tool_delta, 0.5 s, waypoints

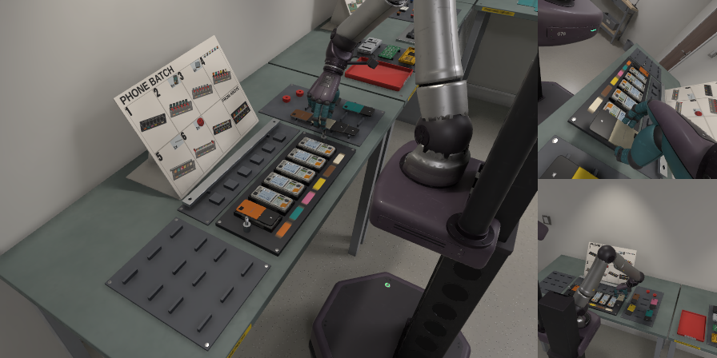R 170 670 1013, 0 100 -1, -52 -1 -85, 40, tips 15 19 124, 24 74 125, 7 75 125, -10 43 56, -22 41 51. Camera 737, 0 67 75, 100 0 0

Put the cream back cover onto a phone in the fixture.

R491561515499500500485t501513498i500493499m500494498r500500500l500500500
